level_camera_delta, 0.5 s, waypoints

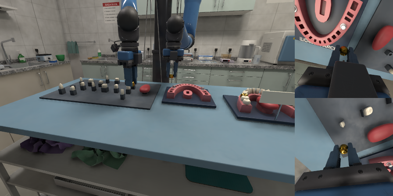R -66 154 543, 0 100 0, 47 0 89, 24. L 121 155 683, -1 100 0, -100 -1 8, 24. Base. Camera 1151, 0 38 92, 100 0 0

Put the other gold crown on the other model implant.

R614499549500500500477 L613500434499490499477 B500500500
